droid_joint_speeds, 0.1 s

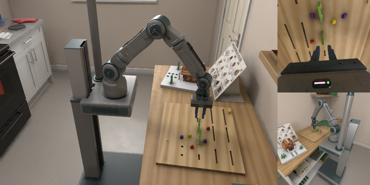R joints 16 38 -1 103 1 39 76, 556 -143 108, 1 0 -100, -100 6 -1, 25. Torso joints 602. Base. Camera 359 -1272 984, -10 83 -55, 99 11 -1

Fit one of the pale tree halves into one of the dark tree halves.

[-0.01, 0.14, -0.01, -0.04, 0.01, -0.10, 0.00, 0.77, 0.000, 0.000, 0.000, 0.00]
